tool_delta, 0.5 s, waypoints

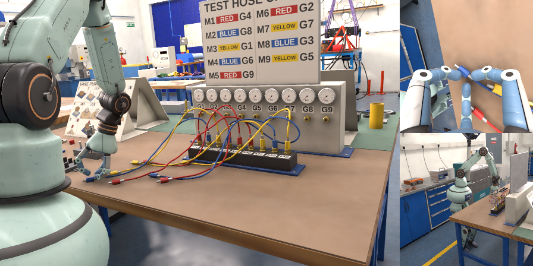R -372 363 958, -39 91 -12, 88 41 26, 21, tips 0 -19 132, 16 9 132, -16 9 132. Base. Camera 1179, -2 25 97, 100 9 0

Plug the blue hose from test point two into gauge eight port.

R501505513500500500499t500500501i500501500m500500500
